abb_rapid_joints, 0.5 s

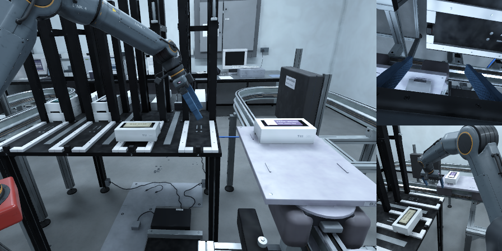R joints -6 29 87 -29 50 68, 767 -22 170, 33 -33 -88, 71 70 0, 127. Torso joints 630. Camera 186 -625 445, 60 70 -38, 75 -66 -3
MoveAbsJ [-6.2,29.2,86.5,-28.7,49.9,67.5], vmax, fine, tool0;
g_MoveTo 127.2;
Set_torso [630.0];

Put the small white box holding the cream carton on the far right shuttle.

MoveAbsJ [-15.6,25.1,93.9,-26.4,52.1,75.3], vmax, fine, tool0;
